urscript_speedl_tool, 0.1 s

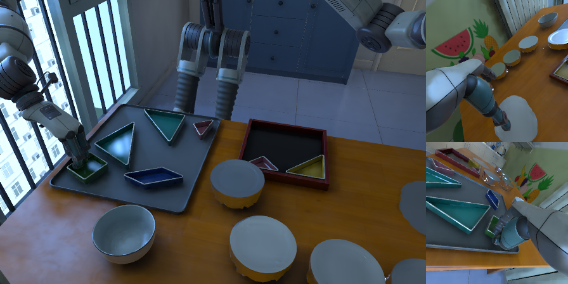R -350 566 644, 13 99 -8, 82 -15 -55, 0, tips 21 50 153, 30 68 154, 5 68 155. L 524 366 506, 0 100 0, 53 0 85, 119, tips 21 13 152, 30 -130 154, 6 -130 154. Camera 596, 1 62 79, 100 -2 0

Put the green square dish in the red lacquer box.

speedl(in_tool([0.013, 0.003, -0.068, 0.00, 0.00, 0.00]), a=5) # right
rq_move(255) # right
set_thumb([0.000, 0.000, 0.000]) # right
set_index([0.000, 0.000, 0.000]) # right
set_middle([0.000, 0.000, 0.000]) # right
speedl(in_tool([0.000, 0.000, 0.000, 0.00, 0.00, 0.00]), a=5) # left
rq_move(0) # left
set_thumb([0.000, 0.000, 0.000]) # left
set_index([0.000, 0.000, 0.000]) # left
set_middle([0.000, 0.000, 0.000]) # left
